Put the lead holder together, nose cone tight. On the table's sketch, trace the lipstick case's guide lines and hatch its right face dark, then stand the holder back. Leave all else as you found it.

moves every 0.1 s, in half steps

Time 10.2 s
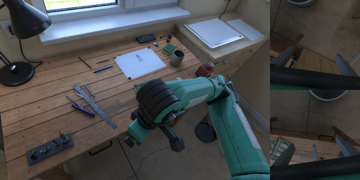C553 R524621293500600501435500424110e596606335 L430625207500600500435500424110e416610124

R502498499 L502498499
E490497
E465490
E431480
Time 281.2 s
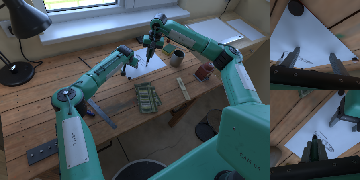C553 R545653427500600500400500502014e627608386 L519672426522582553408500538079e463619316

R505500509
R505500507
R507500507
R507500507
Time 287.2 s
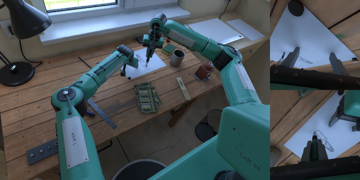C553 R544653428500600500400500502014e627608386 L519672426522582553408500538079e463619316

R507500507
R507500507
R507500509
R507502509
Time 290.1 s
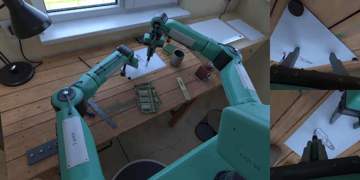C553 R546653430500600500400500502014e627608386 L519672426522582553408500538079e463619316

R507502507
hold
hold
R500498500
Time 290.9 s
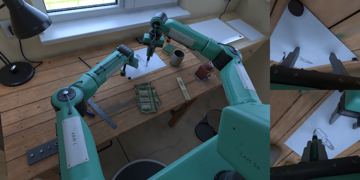C553 R545652429500600500400500502014e627608386 L519672426522582553408500538079e463619316

R490500484
R497502491
R499504496
hold
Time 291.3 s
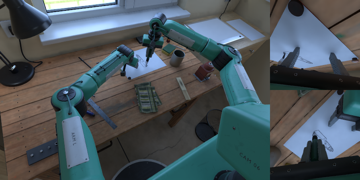C553 R544653428500600500400500502014e626608386 L519672426522582553408500538079e463619316

R500502500
R503502505
R505502507
R507500507
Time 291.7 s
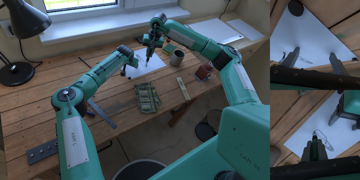C553 R544653429500600500400500502014e626608386 L519672426522582553408500538079e463619316

R507500507
R507500509
R507500509
R507500509
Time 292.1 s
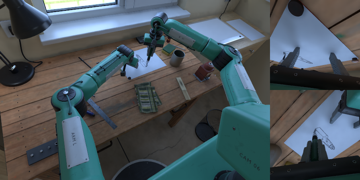C553 R546653431500600500400500502014e627608386 L519672426522582553408500538079e463619316

R505500507
R503500505
R502500500
R500496498
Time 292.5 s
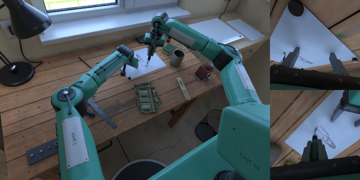C553 R547653431500600500400500502014e627608386 L519672426522582553408500538079e463619316

R497492495
R490492488
R485494480
R487498480
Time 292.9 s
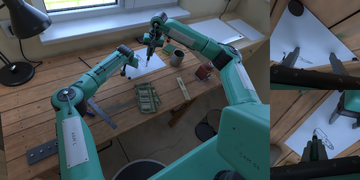C553 R545652429500600500400500502014e626607386 L519672426522582553408500538079e463619316

R492500485
R495504491
R499506496
hold
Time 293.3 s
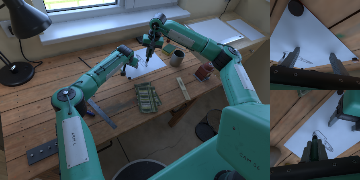C553 R544653428500600500400500502014e626608386 L519672426522582553408500538079e463619316

R502502500
R503502505
R505502507
R507502507
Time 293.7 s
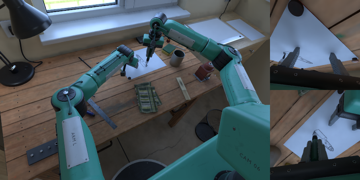C553 R545653429500600500400500502014e627608386 L519672426522582553408500538079e463619316

R507500507
R507500509
R507502509
R505502509
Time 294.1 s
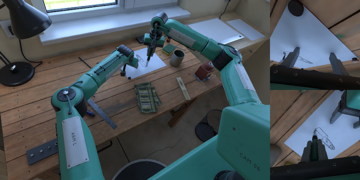C553 R546653430500600500400500502014e627608386 L519672426522582553408500538079e463619316

R505502509
hold
R502500502
R500498500
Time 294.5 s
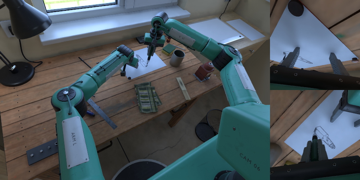C553 R546653432500600500400500502014e627608386 L519672426522582553408500538079e463619316

R496494497
R492492489
R487494482
R487498480
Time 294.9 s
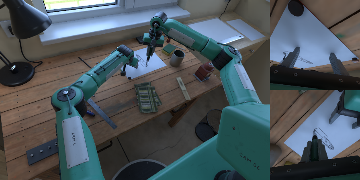C553 R544652429500600500400500502014e626608386 L519672426522582553408500538079e463619316

R492500485
R497504491
R499506496
hold
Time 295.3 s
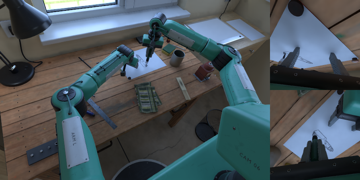C553 R544653428500600500400500502014e626608386 L519672426522582553408500538079e463619316

R500502500
R502502502
R505502505
R507502509
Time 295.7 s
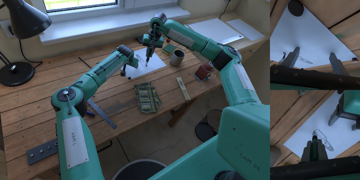C553 R544653429500600500400500502014e626608386 L519672426522582553408500538079e463619316

R506502511
R507502509
R507502509
R507502509
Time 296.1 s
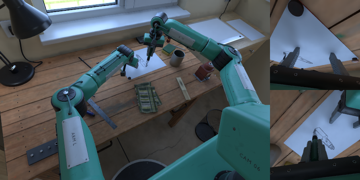C553 R546653431500600500400500502014e627608386 L519672426522582553408500538079e463619316

R507500509
R505500507
R504500503
R500498498
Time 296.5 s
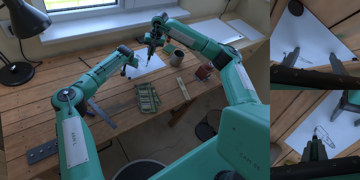C553 R546653432500600500400500502014e627608386 L519672426522582553408500538079e463619316

R497494495
R490492488
R485494481
R487498480
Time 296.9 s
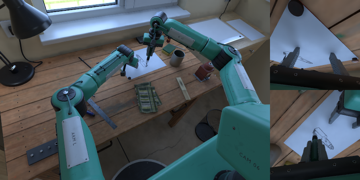C553 R544652430500600500400500502014e626608386 L519672426522582553408500538079e463619316

R492500483
hold
hold
hold
R498500498
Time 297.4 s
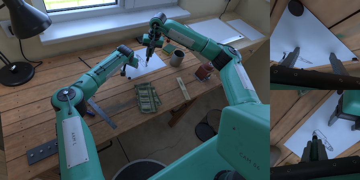C553 R544653428500600500400500502014e626608386 L519672426522582553408500538079e463619316

R499504496
R500504498
hold
R503502505
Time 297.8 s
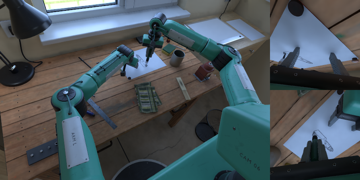C553 R544653428500600500400500502014e626608386 L519672426522582553408500538079e463619316

R505502507
R505502509
R507500509
R507500509
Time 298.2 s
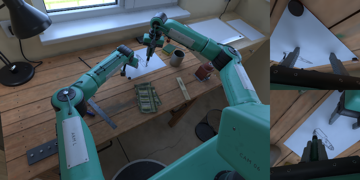C553 R545653430500600500400500502014e626608386 L519672426522582553408500538079e463619316

R507500509
R507500507
R505500507
R503500505
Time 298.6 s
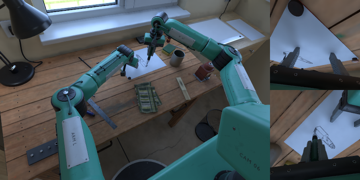C553 R546653432500600500400500502014e627608386 L519672426522582553408500538079e463619316

hold
R498496498
R497494495
R490492488
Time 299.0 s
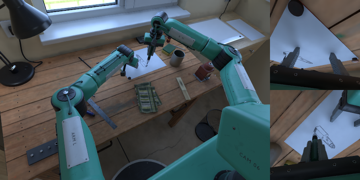C553 R546653431500600500400500502014e627608386 L519672426522582553408500538079e463619316

R485494481
R487498480
R492500485
R495502491
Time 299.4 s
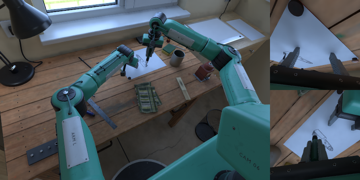C553 R544653428500600500400500502014e626608386 L519672426522582553408500538079e463619316

R499504496
R500504498
hold
R503502505
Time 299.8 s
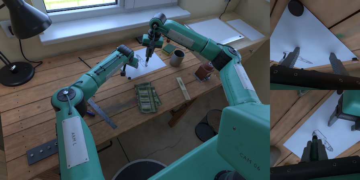C553 R544653428500600500400500502014e626608386 L519672426522582553408500538079e463619316

R505502507
R505502509
R507502509
R507502509
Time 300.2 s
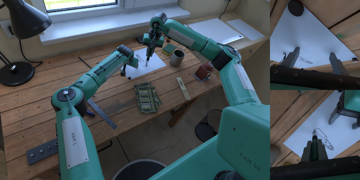C553 R545653430500600500400500502014e626608386 L519672426522582553408500538079e463619316

R507502509
R507502509
R507502509
hold
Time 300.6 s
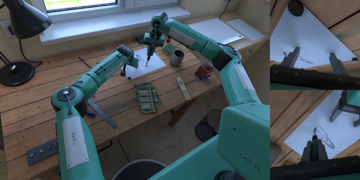C553 R546653432500600500400500502014e626608386 L519672426522582553408500538079e463619316

R504500503
R502496500
R499492496
R490492488
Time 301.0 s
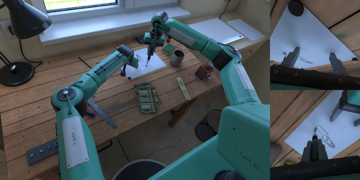C553 R546652432500600500400500502014e626608386 L519672426522582553408500538079e463619316

R485494481
R487498482
R492500485
R497504491
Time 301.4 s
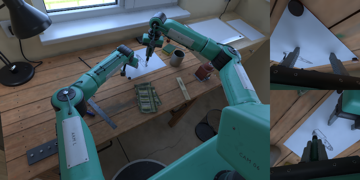C553 R544653428500600500400500502014e626608386 L519672426522582553408500538079e463619316

R499506496
R500504498
R500502500
R502502502
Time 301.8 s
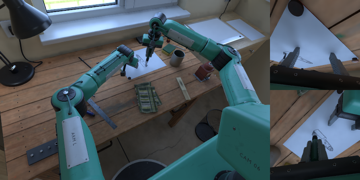C553 R544653429500600500400500502014e626608386 L519672426522582553408500538079e463619316

R505502505
R507500507
R509500509
R507500509
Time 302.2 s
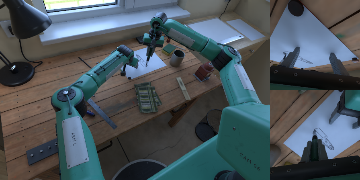C553 R545653430500600500400500502014e626608386 L519672426522582553408500538079e463619316

R507500509
R505500509
R505500507
hold
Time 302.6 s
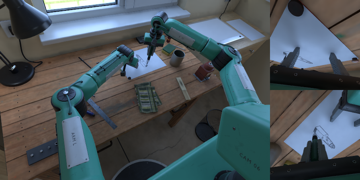C553 R546653432500600500400500502014e626608386 L519672426522582553408500538079e463619316

hold
R500496498
R497494495
R490492488
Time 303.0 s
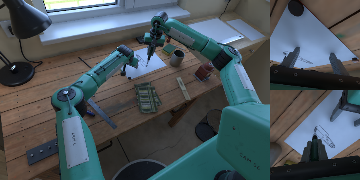C553 R546653432500600500400500502014e626608386 L519672426522582553408500538079e463619316

R485492481
R487496482
R490500484
R495504491
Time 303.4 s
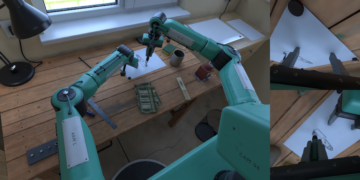C553 R544652429500600500400500502014e626608386 L519672426522582553408500538079e463619316

R499504496
R500502498
R500500500
R502502502
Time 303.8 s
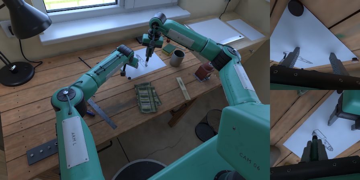C553 R544653429500600500400500502014e626608386 L519672426522582553408500538079e463619316

R505502505
R507502507
R507502509
R507502509
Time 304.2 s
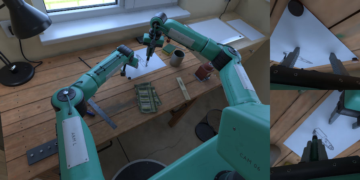C553 R545653430500600500400500502014e626608386 L519672426522582553408500538079e463619316

R507502507
R507502507
R507502507
hold
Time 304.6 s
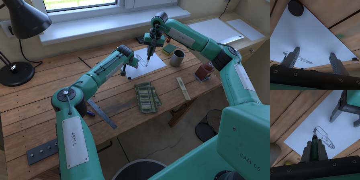C553 R546653432500600500400500502014e626608386 L519672426522582553408500538079e463619316

R502500502
R500496500
R498492498
R491492491
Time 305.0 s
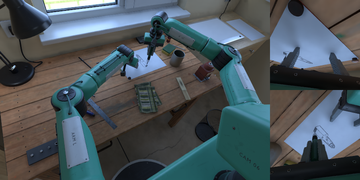C553 R546652432500600500400500502014e626608386 L519672426522582553408500538079e463619316

R486494484
R487498482
R492500485
R495500491
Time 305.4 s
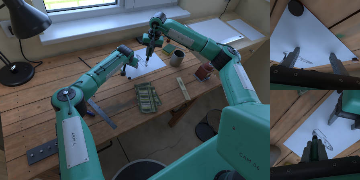C553 R544652429500600500400500502014e626608386 L519672426522582553408500538079e463619316

R499498496
hold
hold
R498502498
R498506500
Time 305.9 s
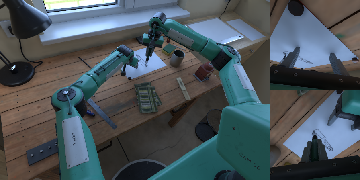C553 R544653429500600500400500502014e626608386 L519672426522582553408500538079e463619316

hold
R502502500
R504502503
R505502507
